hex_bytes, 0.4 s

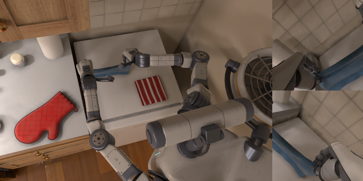R 103 1119 604, 0 100 -1, -41 0 91, 0, tips 16 43 122, 20 57 125, 4 54 124, -12 51 122, -28 53 109. L -96 1118 546, -7 96 27, 23 28 -93, 0, tips 14 -39 125, 21 -51 126, 4 -51 125, -13 -47 121, -28 -49 109. Camera 1252, 13 92 37, 99 -14 0

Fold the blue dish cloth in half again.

800800800800800800FE78008008008008008008008008008008008008008008008027FD7FB800800800FFF800800800800800800800800800800800800800800800
